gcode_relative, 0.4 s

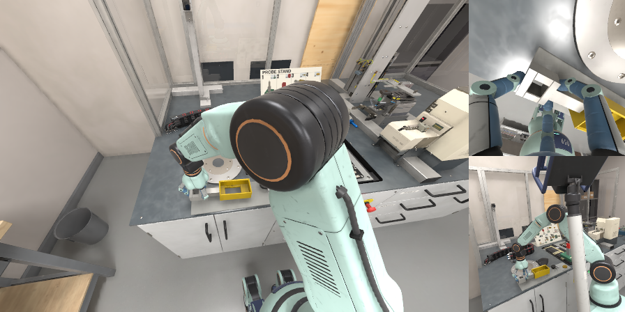R 394 294 913, 0 0 -100, 0 -100 0, 45, tips 0 -47 146, 18 14 145, -17 13 145. Base. Camera 53 199 1497, 66 -10 -74, -14 -99 0

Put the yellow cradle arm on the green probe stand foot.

G91 G1 X9.7 Y-54.7 Z56.8 A-0.3 B0.0 C0.0 S29.6
M100 (index) 1.6 -0.3 1.1
M100 (middle) -1.2 -1.3 0.2
